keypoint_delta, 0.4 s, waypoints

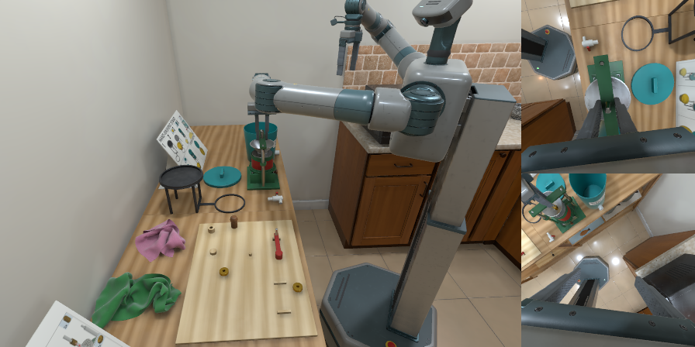R 392 257 1366, 0 100 0, 63 0 78, 128. L 1 539 1254, 0 100 0, -100 0 -5, 30. Base. Camera 771, -1 51 86, 100 1 0

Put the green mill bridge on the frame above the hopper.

R500500500501500500501500500 L500508501530501501472501498 B500500500
